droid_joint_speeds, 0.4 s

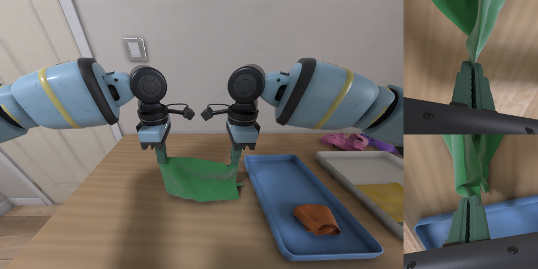R joints 141 24 -90 89 105 -97 -25, 539 -96 925, -1 0 -100, 100 1 -1, 2. L joints 143 27 -92 90 106 -95 -26, 543 114 923, -1 -1 -100, -100 -1 1, 2. Torso joints 269. Base. Head 0 32. Camera 245 0 1191, 85 0 -53, 0 -100 0

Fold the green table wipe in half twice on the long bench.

[0.24, 0.01, 0.07, 0.09, 0.29, -0.15, 0.14, 1.00, 0.26, 0.09, 0.08, 0.16, 0.29, -0.18, 0.14, 0.99, -0.014, 0.000, 0.000, 0.000, 0.00, 0.00]
